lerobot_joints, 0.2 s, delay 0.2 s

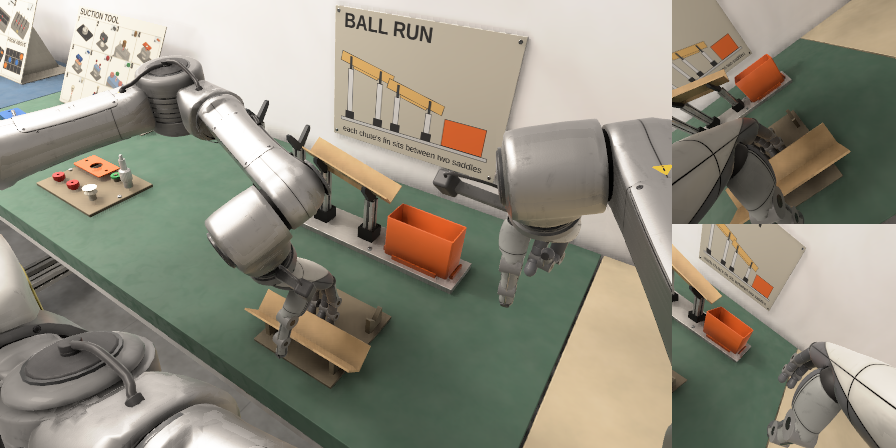R joints 80 105 -67 111 -86 61 -152, 528 -410 992, 0 0 -100, 100 3 0, 54, tips 13 16 134, 26 86 135, 7 86 135, -11 44 71. L joints 98 11 -74 102 -110 95 -68, 400 -177 843, -17 -4 -98, -98 -2 18, 80, tips 11 -2 134, 25 -99 136, 6 -99 135, -11 -99 131. Torso joints 558. Base. Camera 41 -498 1387, 65 49 -58, 61 -79 1
{"right_j1.pos": 79.7, "right_j2.pos": 105.5, "right_j3.pos": -67.4, "right_j4.pos": 111.2, "right_j5.pos": -86.3, "right_j6.pos": 60.8, "right_j7.pos": -152.4, "right_grip.pos": 52, "right_thumb_x.pos": 12.9, "right_thumb_y.pos": 15.8, "right_thumb_z.pos": 133.7, "right_index_x.pos": 25.5, "right_index_y.pos": 85.8, "right_index_z.pos": 134.9, "right_middle_x.pos": 6.5, "right_middle_y.pos": 86.4, "right_middle_z.pos": 134.9, "right_ring_x.pos": -10.8, "right_ring_y.pos": 43.5, "right_ring_z.pos": 71.1, "left_j1.pos": 98.5, "left_j2.pos": 11.2, "left_j3.pos": -74.4, "left_j4.pos": 102.2, "left_j5.pos": -110.3, "left_j6.pos": 94.6, "left_j7.pos": -67.8, "left_grip.pos": 77, "left_thumb_x.pos": 10.7, "left_thumb_y.pos": -2.5, "left_thumb_z.pos": 134.0, "left_index_x.pos": 25.0, "left_index_y.pos": -99.3, "left_index_z.pos": 135.6, "left_middle_x.pos": 6.4, "left_middle_y.pos": -98.6, "left_middle_z.pos": 135.1, "left_ring_x.pos": -11.3, "left_ring_y.pos": -98.7, "left_ring_z.pos": 131.3, "t1.pos": 558.5, "forward.pos": 0.0, "left.pos": 0.0, "turn_left.pos": 0.0}

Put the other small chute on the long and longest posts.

{"right_j1.pos": 79.7, "right_j2.pos": 105.5, "right_j3.pos": -67.4, "right_j4.pos": 111.2, "right_j5.pos": -86.3, "right_j6.pos": 60.8, "right_j7.pos": -152.4, "right_grip.pos": 53, "right_thumb_x.pos": 12.4, "right_thumb_y.pos": 15.9, "right_thumb_z.pos": 133.6, "right_index_x.pos": 25.4, "right_index_y.pos": 86.5, "right_index_z.pos": 134.9, "right_middle_x.pos": 6.6, "right_middle_y.pos": 86.7, "right_middle_z.pos": 134.9, "right_ring_x.pos": -10.9, "right_ring_y.pos": 43.5, "right_ring_z.pos": 70.7, "left_j1.pos": 98.5, "left_j2.pos": 11.2, "left_j3.pos": -74.4, "left_j4.pos": 102.2, "left_j5.pos": -110.3, "left_j6.pos": 94.6, "left_j7.pos": -67.8, "left_grip.pos": 66, "left_thumb_x.pos": 12.0, "left_thumb_y.pos": -8.5, "left_thumb_z.pos": 134.0, "left_index_x.pos": 24.9, "left_index_y.pos": -93.1, "left_index_z.pos": 135.6, "left_middle_x.pos": 6.4, "left_middle_y.pos": -90.8, "left_middle_z.pos": 135.1, "left_ring_x.pos": -11.3, "left_ring_y.pos": -90.9, "left_ring_z.pos": 131.3, "t1.pos": 558.5, "forward.pos": 0.0, "left.pos": -0.1, "turn_left.pos": 0.0}
